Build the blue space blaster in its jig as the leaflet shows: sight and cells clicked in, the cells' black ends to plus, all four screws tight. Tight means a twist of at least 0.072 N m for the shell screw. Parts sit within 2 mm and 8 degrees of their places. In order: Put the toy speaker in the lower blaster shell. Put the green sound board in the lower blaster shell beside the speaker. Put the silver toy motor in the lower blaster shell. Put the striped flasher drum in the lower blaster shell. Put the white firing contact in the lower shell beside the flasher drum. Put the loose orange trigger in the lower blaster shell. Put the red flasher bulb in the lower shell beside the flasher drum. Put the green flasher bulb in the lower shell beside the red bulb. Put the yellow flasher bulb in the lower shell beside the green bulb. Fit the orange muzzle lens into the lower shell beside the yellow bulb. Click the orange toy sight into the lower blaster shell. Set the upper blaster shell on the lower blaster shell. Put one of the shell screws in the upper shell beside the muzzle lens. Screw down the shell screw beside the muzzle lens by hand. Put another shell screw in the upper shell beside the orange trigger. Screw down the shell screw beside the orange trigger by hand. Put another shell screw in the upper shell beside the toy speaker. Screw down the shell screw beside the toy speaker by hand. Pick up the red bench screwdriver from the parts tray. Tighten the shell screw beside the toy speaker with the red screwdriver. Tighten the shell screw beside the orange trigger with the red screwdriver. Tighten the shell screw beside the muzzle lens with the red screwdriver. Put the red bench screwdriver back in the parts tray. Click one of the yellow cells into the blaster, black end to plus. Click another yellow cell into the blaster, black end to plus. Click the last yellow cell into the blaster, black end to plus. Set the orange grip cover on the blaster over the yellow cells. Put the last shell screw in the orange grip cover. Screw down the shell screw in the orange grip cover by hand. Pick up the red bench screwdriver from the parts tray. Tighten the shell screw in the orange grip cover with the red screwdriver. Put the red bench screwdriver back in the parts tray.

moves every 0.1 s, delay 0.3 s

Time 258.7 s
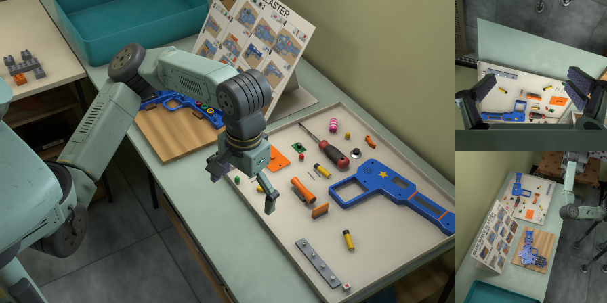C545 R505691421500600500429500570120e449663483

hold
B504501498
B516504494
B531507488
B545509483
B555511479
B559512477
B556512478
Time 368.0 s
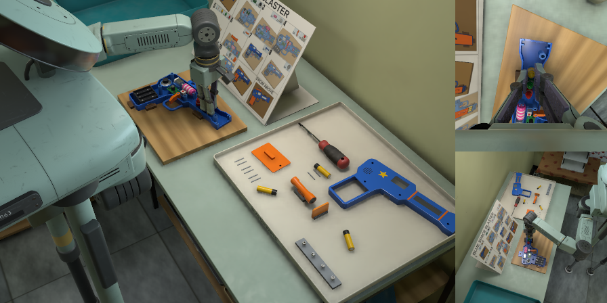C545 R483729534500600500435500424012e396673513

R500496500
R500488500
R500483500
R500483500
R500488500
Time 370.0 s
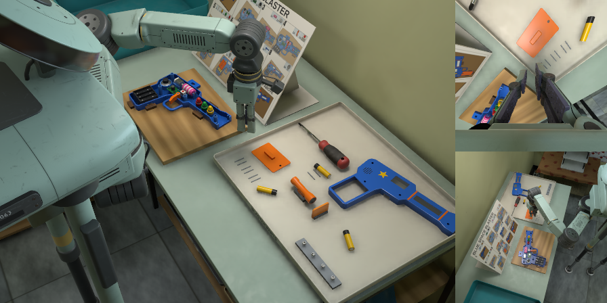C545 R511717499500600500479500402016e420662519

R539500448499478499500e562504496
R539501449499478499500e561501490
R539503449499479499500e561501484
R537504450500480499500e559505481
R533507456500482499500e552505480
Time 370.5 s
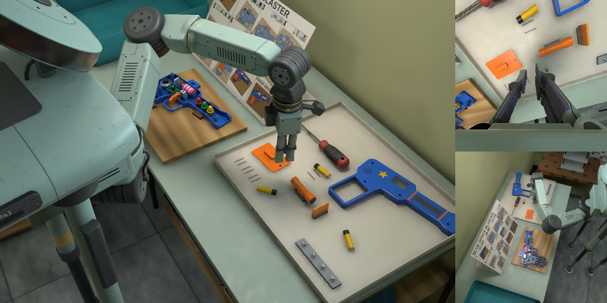C545 R529717475500600500513500401016e451663520

R527511465500485499500
R518512477500490499500
R510512488500494499500
R504508497
hold
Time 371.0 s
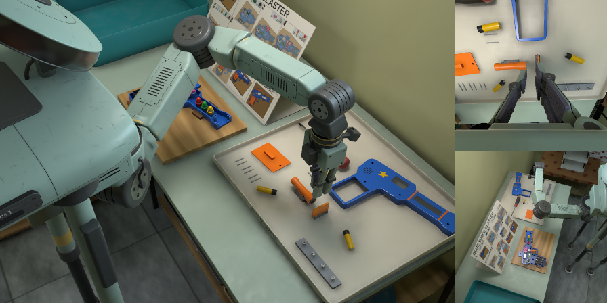C545 R549721450500600500547501412016e480663511

hold
hold
hold
hold
hold
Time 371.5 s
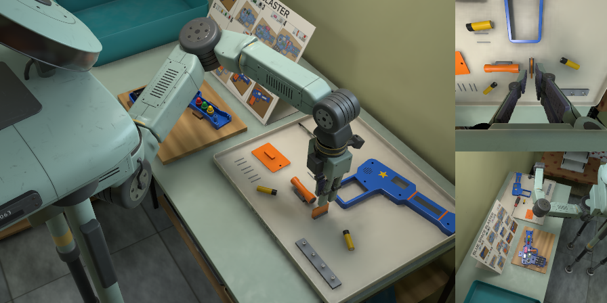C545 R550723448501600500550500413016e484664509

R500506500
R500512499
R500515499
R500515500
R500514500
R500512500
R501508500
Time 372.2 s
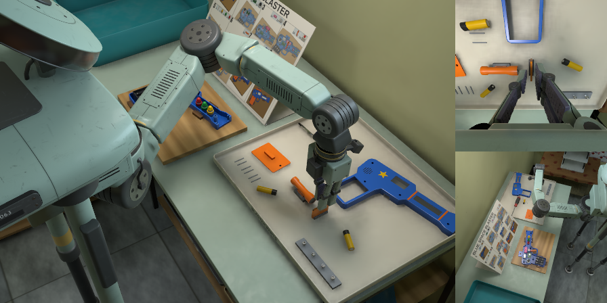C545 R550727448501600500550500413016e484666510

R500504500
R500502500
hold
hold
R500500500500500500484
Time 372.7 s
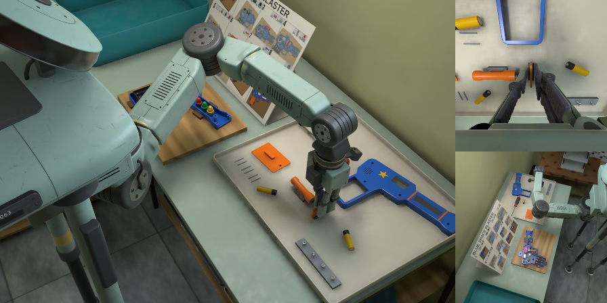C545 R551733448501600500550500413016e485668510

hold
hold
hold
hold
hold
hold
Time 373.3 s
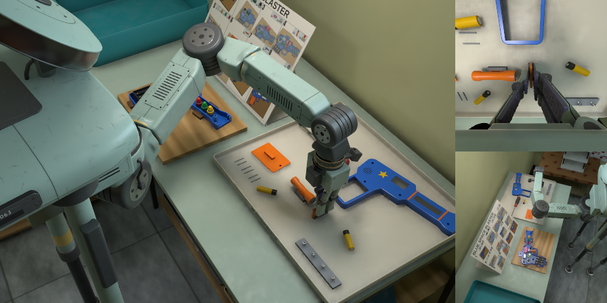C545 R550733448501600500550500413004e485668510

hold
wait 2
R500495500
R500488500
R500481500
R500477500
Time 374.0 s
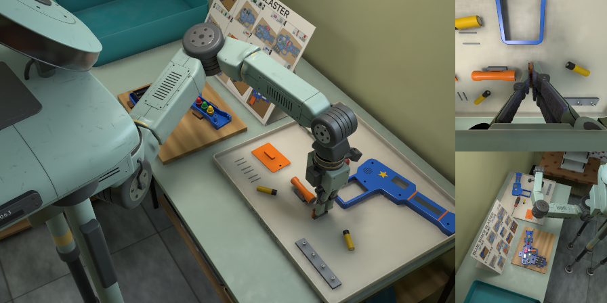C545 R550733448501600500550500413003e485668510

R500481500
R500487500
R500495500
hold
R500500500
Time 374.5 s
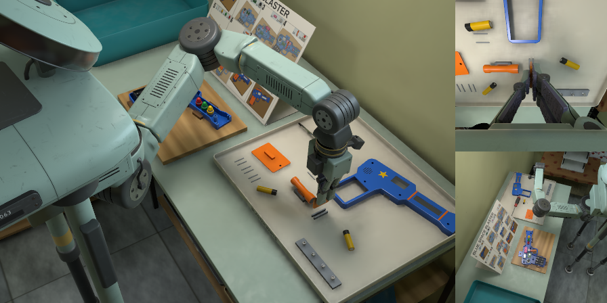C545 R550723448501600500550500413003e484664509

hold
R500498501
R498492503500499500500
R494485508
R483482523500498500500
R473483538500497500500e460499520
R466488547500497501500
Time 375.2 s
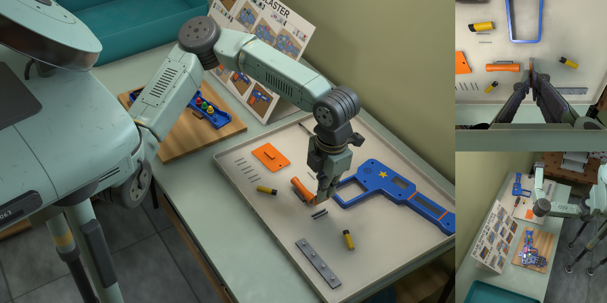C545 R550722448501600500550500413003e483663509

R465494549500497501500
R464498550500496501500
R463500552500496501500
R462501552500496501500
R464500550500496501500
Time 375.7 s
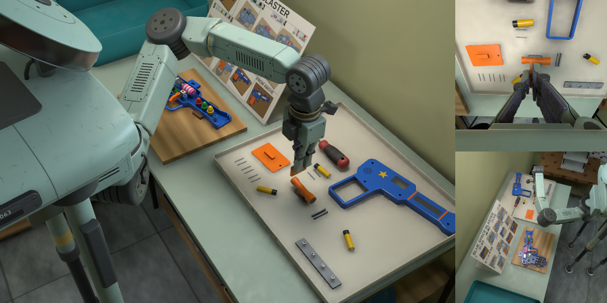C545 R536714467501600500554500416003e462662518

R463500551501496501500e448515504
R464500551501496501500
R464501551500496501500
R463501551500496501500e451497489
R465503548501497500500e454493486
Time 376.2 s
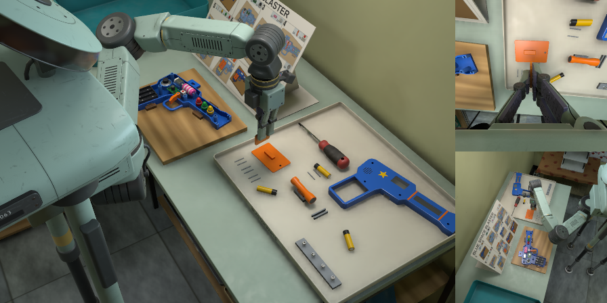C545 R516714494501600500560499420003e432668523

R470505542501497500500
R477511532
R484517523500498501500
R492518511
R498515504
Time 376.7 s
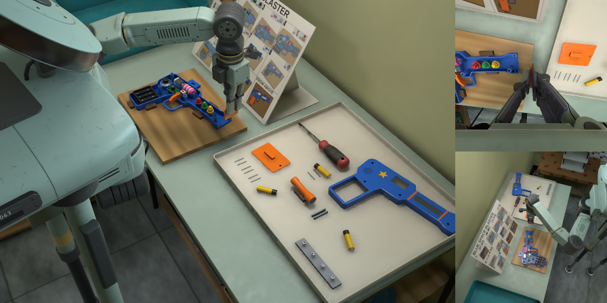C545 R497715518501600500565500424003e408671518

R500509501
R500503500
hold
R500500500
hold
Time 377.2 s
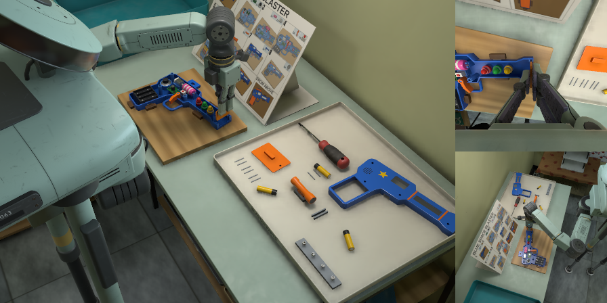C545 R493723525500600500567500425003e404675518

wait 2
R500502500
R500504500
R500504500
R500503500
R499503500
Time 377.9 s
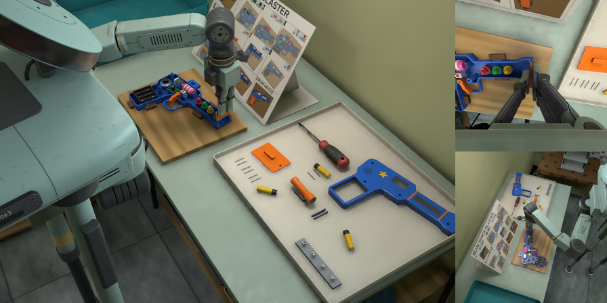C545 R493723525500600500567500425003e404675518

hold
R500502500
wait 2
R501502501
hold
R500503501
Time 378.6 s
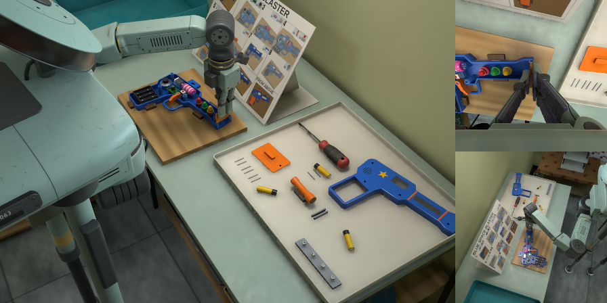C545 R493725525500600500567500425003e404676518

R500506500501500499500
R500510500
R500514500
R500516500
hold
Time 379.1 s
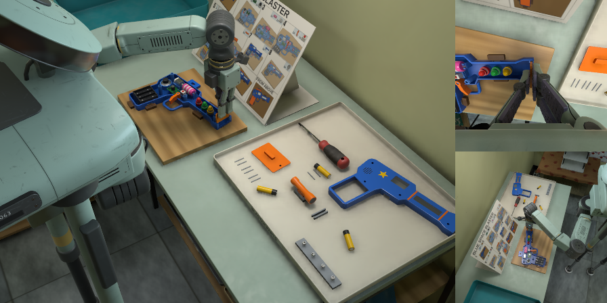C545 R493725525500600500567500425003e404676518

R499511498
R498509498
hold
R498508498
R498502498
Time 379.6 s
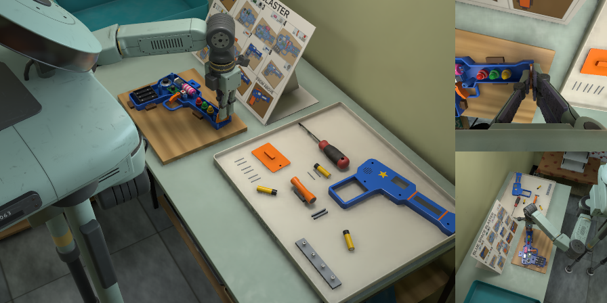C545 R493727525500600501566500425003e404677518

R498496498
R498491498
R499488499
R500492500
hold
hold
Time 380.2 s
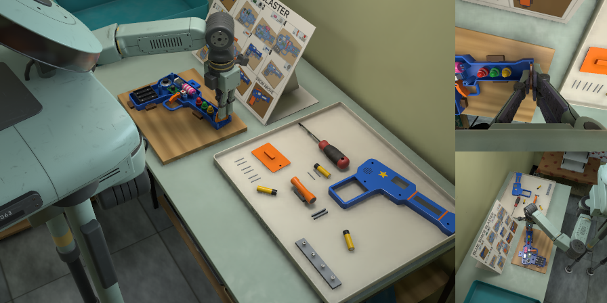C545 R493725525500600501567500425003e403676517

hold
hold
hold
R500499500
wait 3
R500502500
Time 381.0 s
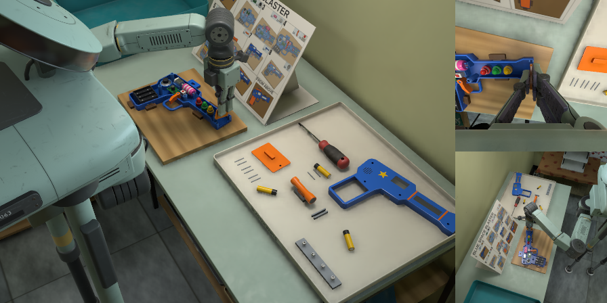C545 R493723525500600500567500425003e404675517

R500503500
R500504500
R500503500
R500503500
R499502500
R500501499
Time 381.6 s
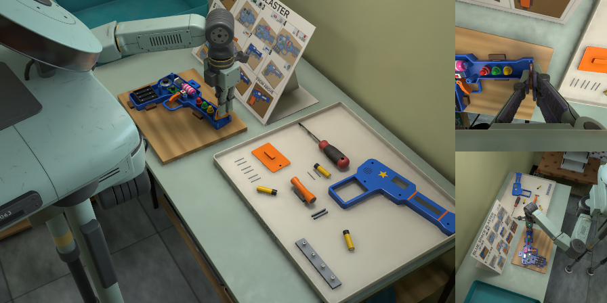C545 R493724525500600500567500425003e404675517

hold
R501501500
R501501501
hold
R501500501
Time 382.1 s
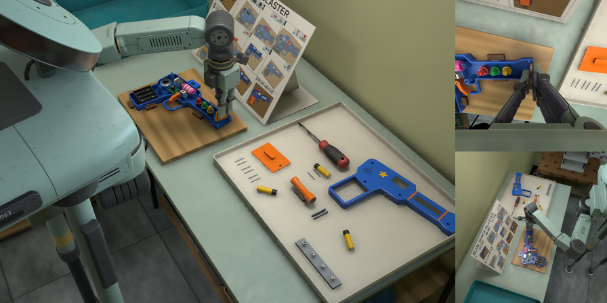C545 R493725524500600500567500425003e403676517

R500500501
hold
R499500501
R499501500
hold
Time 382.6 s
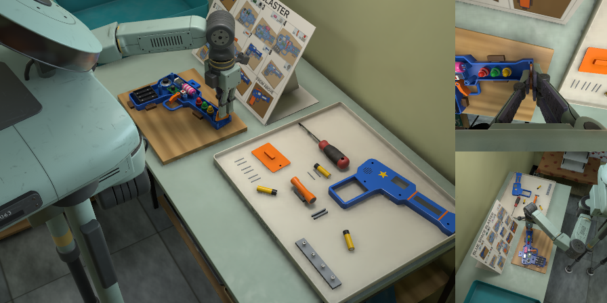C545 R493725525500600500567500425003e404676518

R499501499
R500504499
R501508500
R501509500
R501508500
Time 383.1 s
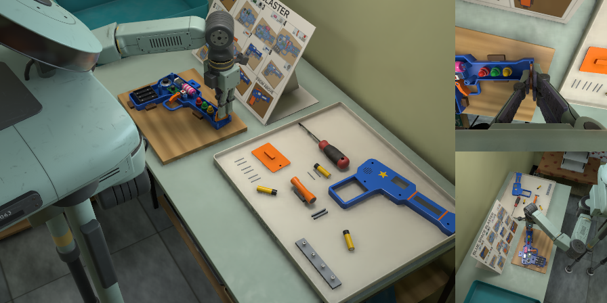C545 R493725525500600501567500425003e403676517

R501509500
hold
hold
R500502500
R500495500
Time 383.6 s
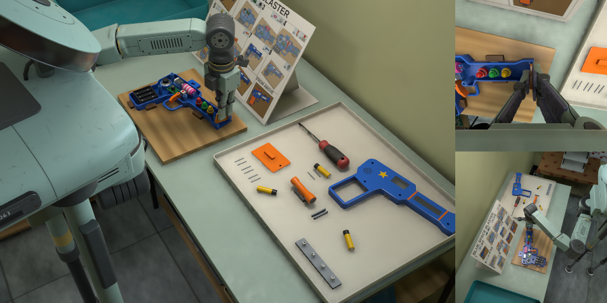C545 R493727525500600500567501425003e404677518

R500490500
R500487500
R500492500
R500497500
hold
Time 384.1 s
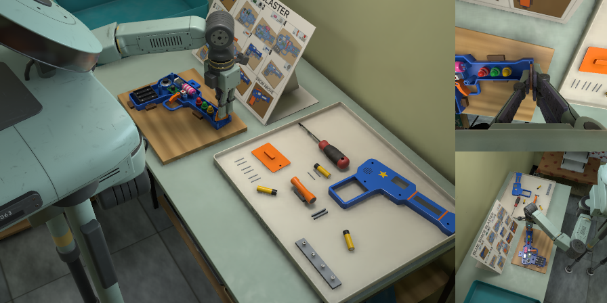C545 R493724525500600500567500425003e403676517

hold
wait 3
R500502500
R500504500
R500504500
R500503500
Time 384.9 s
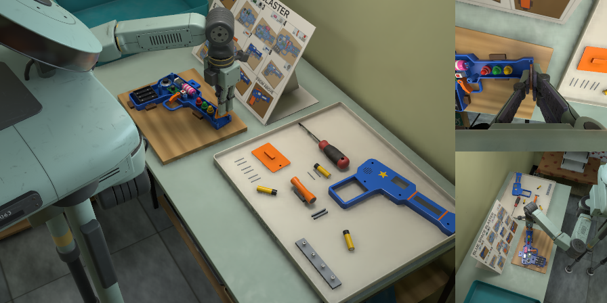C545 R493723525500600500567500425003e404675517

R499503500
R499502499
R500501499
hold
R501501500
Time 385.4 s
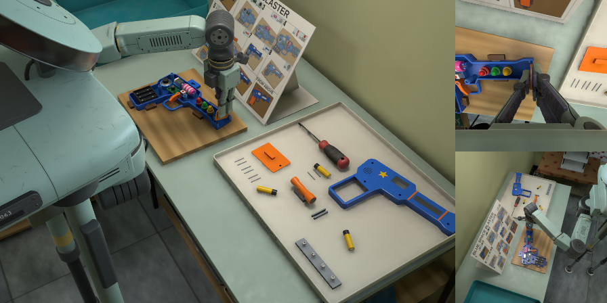C545 R493725525500600500567500425003e403675517

R501501500
R501500501
R501500502
hold
R499501501
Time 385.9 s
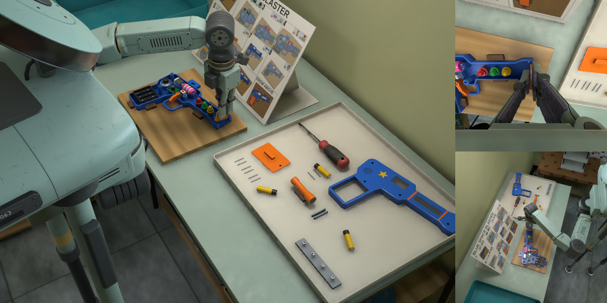C545 R493725524500600500567500425003e404676517

hold
R498500500
hold
R499501499
R500505499
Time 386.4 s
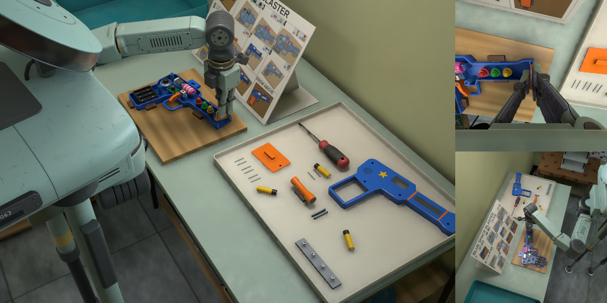C545 R493725525500600500567500425003e403676517

R501508499
R501509500
R501508500
hold
hold
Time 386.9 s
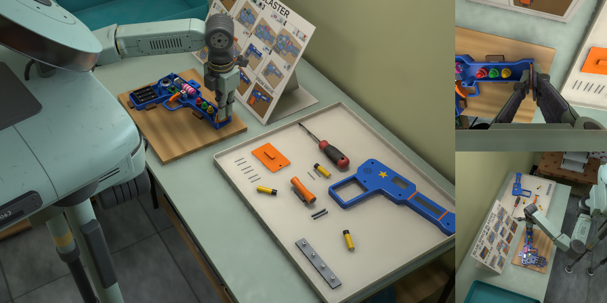C545 R493727525500600500567500425003e403677517

R501502500
R501496500
R500491500
R500487500e500499500
R500491500e501498500
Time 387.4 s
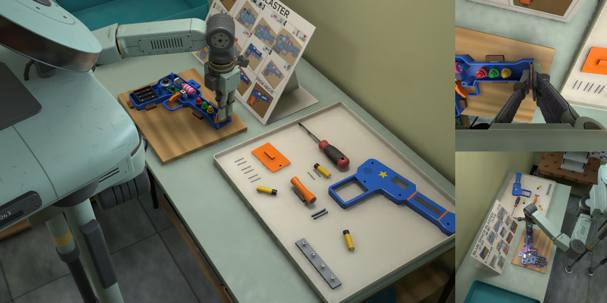C545 R493727525499600500567501425003e404676518

Re500499500
hold
hold
hold
hold
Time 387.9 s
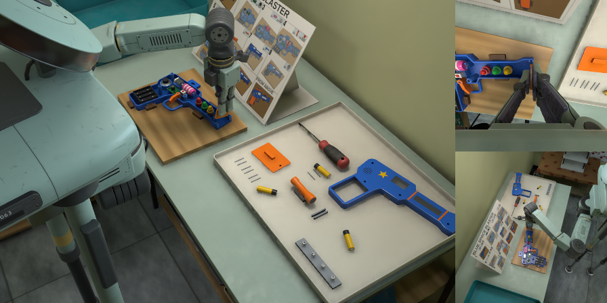C545 R493723525500600500567500425003e404675517

hold
R499501500505500494500
R499503499510500489500
R499504499511500487500
R499503499509500488500
R499502499506500493500
R500501499503500497500
hold
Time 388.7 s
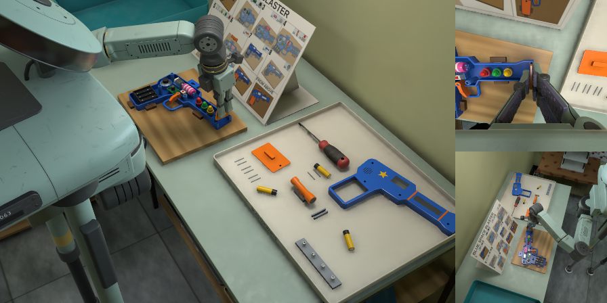C545 R493724524512599512567501426003e396678514

R500500500
hold
hold
hold
R500501500
hold
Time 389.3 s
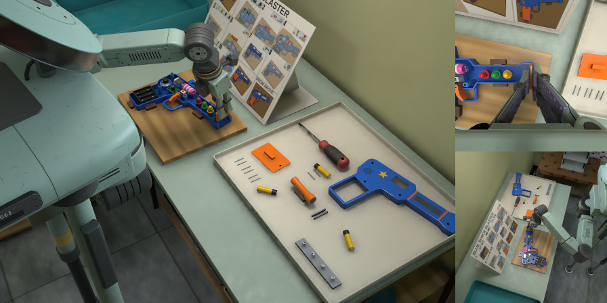C545 R492724524519597517567500426003e392680512

R500502500
R500502500
hold
R500501501
hold
R501501500
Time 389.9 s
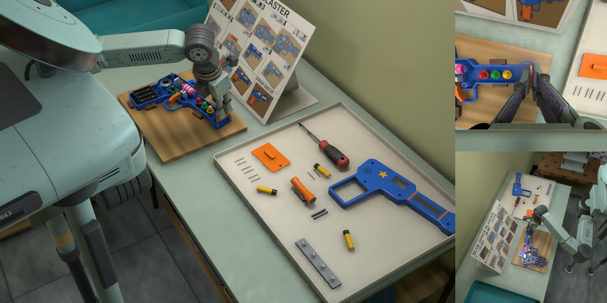C545 R492725524519597517567500426003e392681512

R500501500501500499500
hold
R499501500501500498500
R500501500
R500501500501500499500
R499501500501500499500
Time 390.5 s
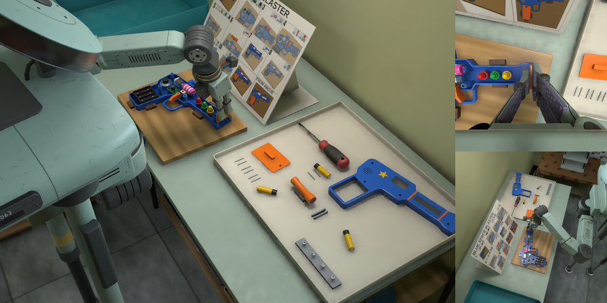C545 R492726524520596518567500426003e391681512

hold
R500501500
hold
hold
R500502500501500500500
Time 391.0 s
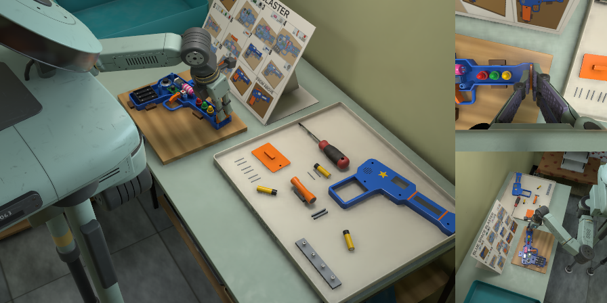C545 R492726524522596519567500426003e390682511

R499504500501500499500
R499505500
R500505500
R500504500501500500500
R500503500
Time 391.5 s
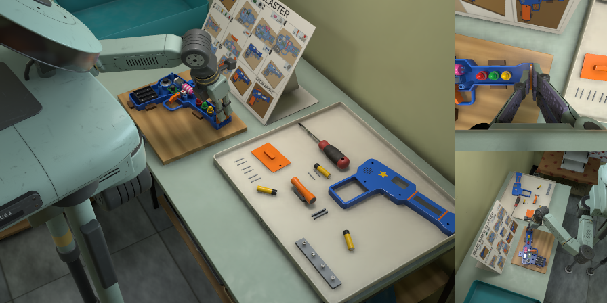C545 R492727524522595520567500426003e389683511

R500502500
R500502500
hold
hold
hold
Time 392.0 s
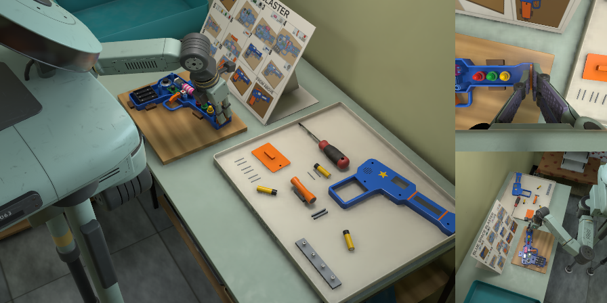C545 R492729524523595521567500426003e389684511

R500500500500500500514
R500500500500500500503
R500496500
R500488500
R500483500
R500483500
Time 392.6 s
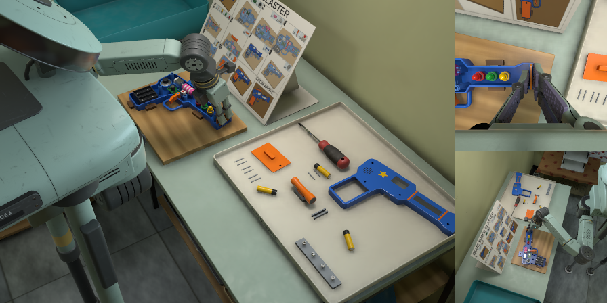C545 R492729524523595521567500426009e389684511

R500487500
hold
R500499500
hold
hold
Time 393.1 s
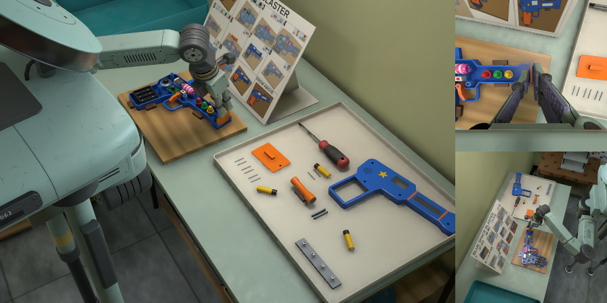C545 R492722524523595521567500426008e389680511

R504495495499501501540
R510491487499501501540
R520491474498502503540
R529493462496504504540
R536496454496505505540
R538499451496505505540
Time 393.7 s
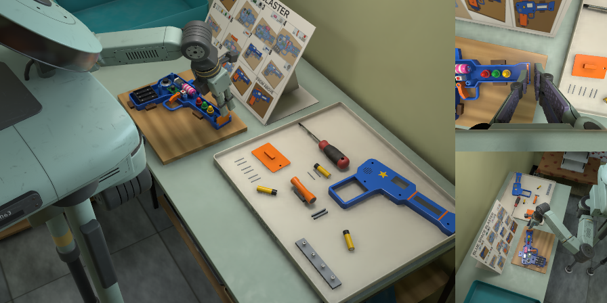C545 R494720522522596520566500425015e392678512

R537501451495505506540e561485514
R538501450495505506540e565486510
R537502451496505505534e565488504
R537502451496504505500
R536503452495504505500
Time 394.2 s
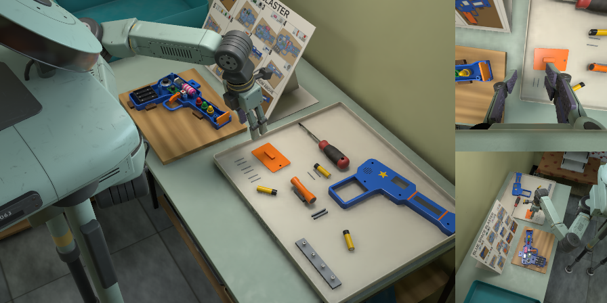C545 R512718499514598512560501420058e418668520

R536504453496505505500
R531507459497504504500
R526509466497503503500
R517510478498502502500
R509510488498502501500
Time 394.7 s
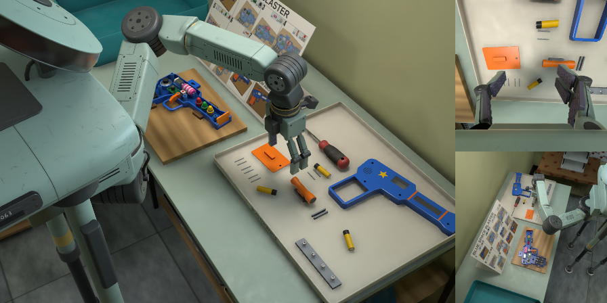C545 R532720473504600503553501415092e454662520

R504506495499501500500
hold
R500501500
hold
hold
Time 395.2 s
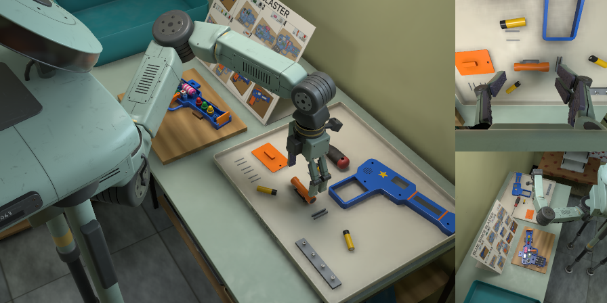C545 R541724463500600500550500413092e468663516

hold
hold
R500505501
R500511501
R500515500
R500516499
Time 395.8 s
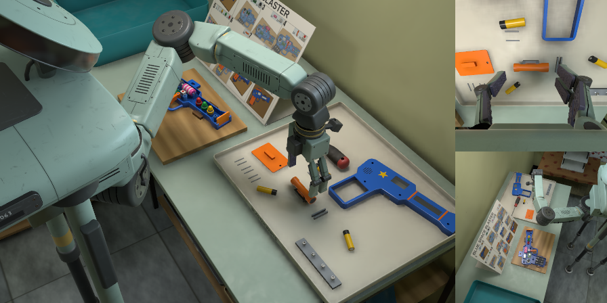C545 R541724463500600500550500413092e468663516

R500514500
R500512500
R500508500
R500505500
R500502500
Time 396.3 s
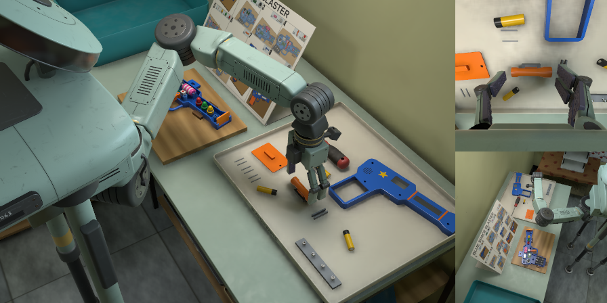C545 R541731463500600500550500413092e469666517

hold
R500500500500500500474
hold
hold
hold
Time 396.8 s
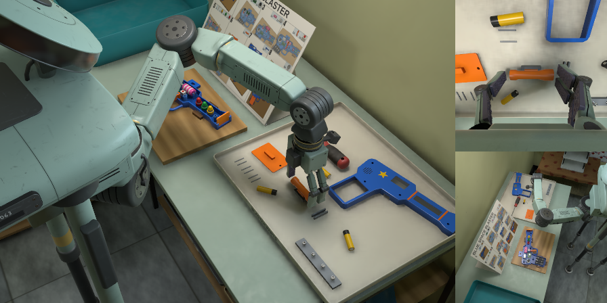C545 R541734463500600500550500413092e469667517

hold
hold
hold
hold
R500495500
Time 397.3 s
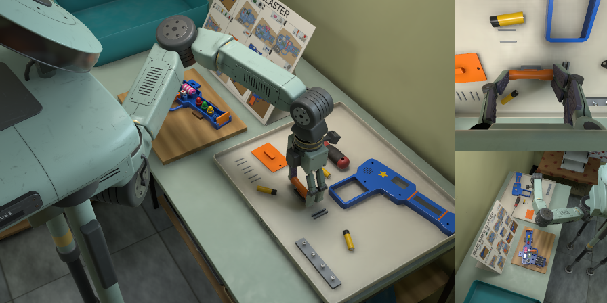C545 R541734463500600500550500413077e469667517

R500488500
R500481500
R500478500
R500481500e499495499
R500487500
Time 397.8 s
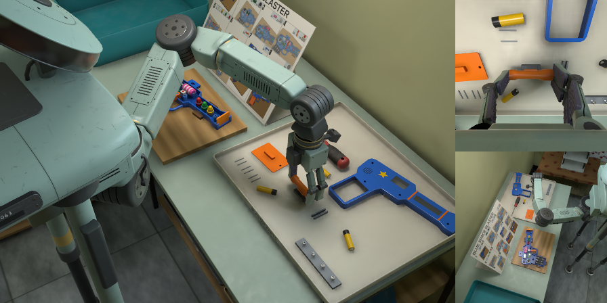C545 R541732463500600500550500413077e469666517

R500494500
hold
hold
R500500500
R499499501
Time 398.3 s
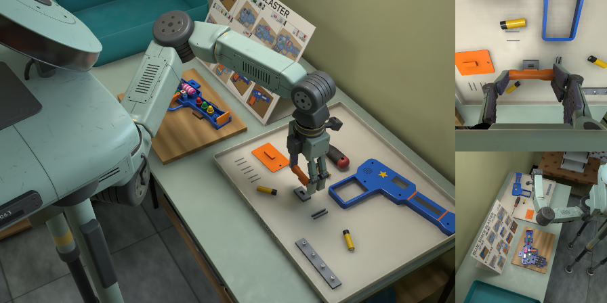C545 R541724463500600500550500413077e468663517

R497492504
R493484511500499500500
R483481527500498500500
R473484542500498500500
R466489552500497500500
R464495555500497501500
